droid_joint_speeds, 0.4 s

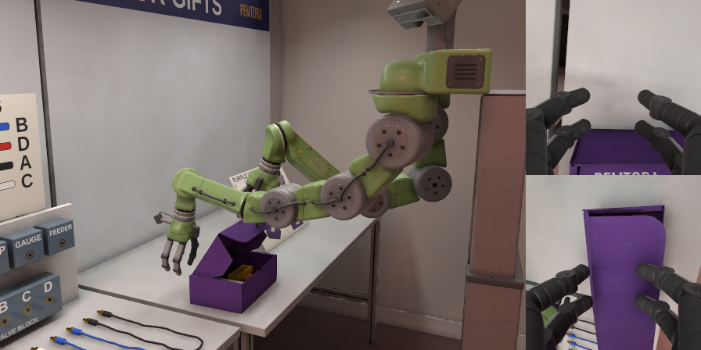R joints -24 -10 71 70 111 148 -40, 525 -38 225, 34 0 -94, -94 1 -34, 46, tips 19 -31 146, 18 31 147, -18 31 146, -18 -31 146. L joints -10 40 21 39 149 106 -111, 705 78 94, 20 -8 -98, 4 -99 9, 48, tips 18 32 146, 18 -32 146, -18 -32 146, -18 32 146. Torso joints 715. Base. Camera -69 1271 635, 39 -90 -20, -92 -39 0

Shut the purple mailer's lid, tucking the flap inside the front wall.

[0.00, 0.00, 0.00, 0.00, 0.00, 0.00, 0.00, 0.63, 0.000, 0.000, 0.000, 0.000, 0.000, 0.000, 0.000, 0.000, 0.000, 0.000, 0.000, 0.000, -0.11, -0.17, 0.04, 0.14, 0.08, -0.07, 0.01, 0.62, 0.000, 0.000, 0.000, 0.000, 0.000, 0.000, 0.000, 0.000, 0.000, 0.000, 0.000, 0.000, 0.000, 0.000, 0.000, 0.000]
